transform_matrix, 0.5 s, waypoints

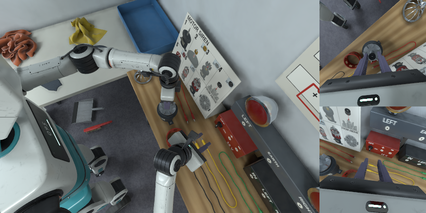R 554 -273 155, 71 -1 -71, -1 -100 0, 36. L 548 -50 144, -1 0 -100, 68 74 0, 36. Camera 315 -327 865, 24 35 -90, 80 -60 -2
right matrix: 0.706 -0.013 0.708 0.554 -0.010 -1.000 -0.008 -0.273 0.708 -0.001 -0.706 0.155; gripper: 0.036
left matrix: -0.737 0.676 -0.008 0.548 0.676 0.737 0.005 -0.050 0.009 -0.002 -1.000 0.144; gripper: 0.036

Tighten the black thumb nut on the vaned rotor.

right matrix: 0.706 -0.013 0.708 0.553 -0.010 -1.000 -0.008 -0.273 0.708 -0.002 -0.706 0.155
left matrix: -0.939 0.343 -0.010 0.548 0.343 0.939 0.000 -0.051 0.009 -0.003 -1.000 0.144
